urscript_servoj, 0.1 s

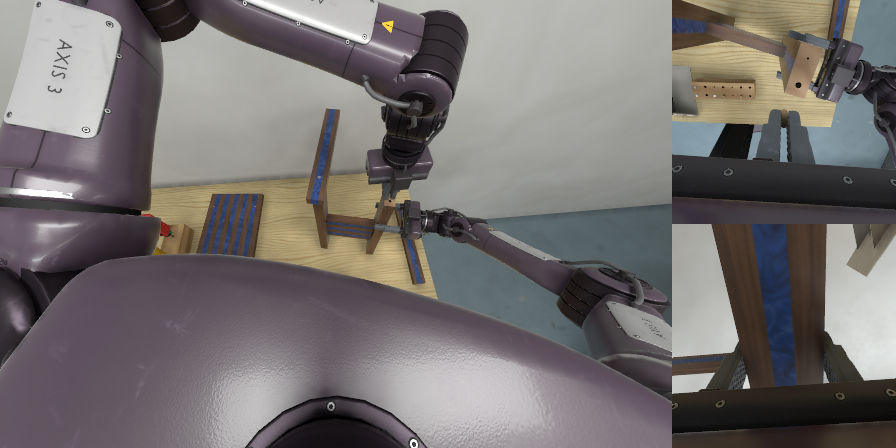R joints 46 35 -92 62 -9 68 37, 456 -32 281, -12 99 1, -99 -12 0, 64. L joints 114 10 -107 103 -69 19 22, 416 -31 466, 1 -5 -100, 32 -94 5, 6. Torso joints 923. Base. Camera 116 14 892, 42 11 -90, 25 -97 0
servoj([0.8068, 0.6153, -1.5999, 1.0842, -0.1619, 1.1884, 0.6382]) # right
rq_move(107) # right
servoj([1.9913, 0.1785, -1.8678, 1.7987, -1.2103, 0.3363, 0.3902]) # left
rq_move(241) # left
set_torso([0.923])
set_base([0.000, 0.000, 0.0000])

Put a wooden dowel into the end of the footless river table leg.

servoj([0.8133, 0.6085, -1.6102, 1.0765, -0.1645, 1.1951, 0.6341]) # right
rq_move(130) # right
servoj([1.9883, 0.0778, -1.9149, 1.6385, -1.2300, 0.3911, 0.3167]) # left
rq_move(255) # left
set_torso([0.924])
set_base([0.000, 0.000, -0.0001])
